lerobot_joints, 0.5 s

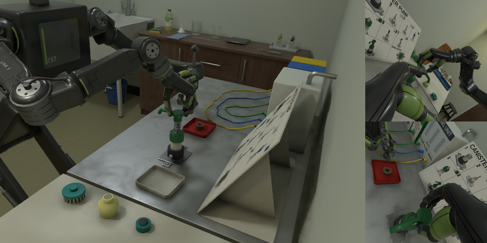R joints 74 20 -63 89 -117 75 -162, 543 14 161, -1 0 -100, 72 70 0, 30, tips 15 23 124, 25 67 126, 6 69 125, -10 43 56, -22 42 51. L joints 22 50 -21 91 143 -63 3, 435 182 185, -42 -91 0, -90 42 -6, 96, tips 15 12 123, 24 -104 125, 6 -106 125, -10 -40 66, -22 -39 59. Torso joints 375. Base. Camera 910 -747 563, -37 81 -46, 89 45 7
{"right_j1.pos": 74.4, "right_j2.pos": 19.7, "right_j3.pos": -63.1, "right_j4.pos": 89.3, "right_j5.pos": -117.3, "right_j6.pos": 75.4, "right_j7.pos": -161.6, "right_grip.pos": 31, "right_thumb_x.pos": 14.9, "right_thumb_y.pos": 23.5, "right_thumb_z.pos": 124.3, "right_index_x.pos": 24.7, "right_index_y.pos": 66.8, "right_index_z.pos": 125.5, "right_middle_x.pos": 6.4, "right_middle_y.pos": 69.4, "right_middle_z.pos": 124.9, "right_ring_x.pos": -10.1, "right_ring_y.pos": 43.1, "right_ring_z.pos": 56.0, "right_little_x.pos": -21.7, "right_little_y.pos": 41.9, "right_little_z.pos": 51.2, "left_j1.pos": 21.9, "left_j2.pos": 50.3, "left_j3.pos": -21.2, "left_j4.pos": 91.3, "left_j5.pos": 143.0, "left_j6.pos": -63.5, "left_j7.pos": 2.6, "left_grip.pos": 100, "left_thumb_x.pos": 15.2, "left_thumb_y.pos": 12.1, "left_thumb_z.pos": 123.1, "left_index_x.pos": 23.9, "left_index_y.pos": -103.8, "left_index_z.pos": 125.0, "left_middle_x.pos": 6.1, "left_middle_y.pos": -106.3, "left_middle_z.pos": 125.1, "left_ring_x.pos": -9.6, "left_ring_y.pos": -39.9, "left_ring_z.pos": 66.1, "left_little_x.pos": -21.6, "left_little_y.pos": -39.4, "left_little_z.pos": 59.4, "t1.pos": 375.3, "forward.pos": 0.0, "left.pos": 0.0, "turn_left.pos": 0.0}

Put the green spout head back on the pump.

{"right_j1.pos": 74.3, "right_j2.pos": 19.6, "right_j3.pos": -63.2, "right_j4.pos": 89.1, "right_j5.pos": -117.3, "right_j6.pos": 75.4, "right_j7.pos": -161.6, "right_grip.pos": 55, "right_thumb_x.pos": 14.7, "right_thumb_y.pos": 9.0, "right_thumb_z.pos": 124.3, "right_index_x.pos": 24.6, "right_index_y.pos": 83.6, "right_index_z.pos": 125.4, "right_middle_x.pos": 6.3, "right_middle_y.pos": 85.1, "right_middle_z.pos": 124.9, "right_ring_x.pos": -10.0, "right_ring_y.pos": 41.1, "right_ring_z.pos": 59.0, "right_little_x.pos": -20.7, "right_little_y.pos": 39.9, "right_little_z.pos": 53.2, "left_j1.pos": 21.9, "left_j2.pos": 50.3, "left_j3.pos": -21.2, "left_j4.pos": 91.4, "left_j5.pos": 143.0, "left_j6.pos": -63.5, "left_j7.pos": 2.6, "left_grip.pos": 100, "left_thumb_x.pos": 15.6, "left_thumb_y.pos": 12.1, "left_thumb_z.pos": 122.9, "left_index_x.pos": 24.1, "left_index_y.pos": -105.9, "left_index_z.pos": 124.7, "left_middle_x.pos": 6.0, "left_middle_y.pos": -106.2, "left_middle_z.pos": 125.7, "left_ring_x.pos": -9.6, "left_ring_y.pos": -39.9, "left_ring_z.pos": 66.2, "left_little_x.pos": -21.4, "left_little_y.pos": -39.5, "left_little_z.pos": 59.3, "t1.pos": 375.2, "forward.pos": 0.1, "left.pos": 0.0, "turn_left.pos": 0.0}
